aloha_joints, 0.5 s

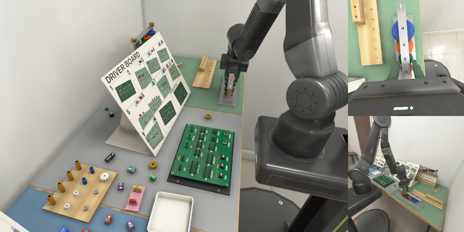R joints 45 35 124 -69 15 112, 286 -338 876, 0 -35 -94, -100 0 0, 34. Torso joints 460. Camera 305 602 1372, 20 -76 -62, -97 -26 1
[0.788, 0.619, 2.169, -1.210, 0.267, 1.951, 0.31, 0.460]

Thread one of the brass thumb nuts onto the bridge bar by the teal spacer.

[0.711, 0.531, 2.152, -0.882, 0.325, 1.628, 0.31, 0.460]
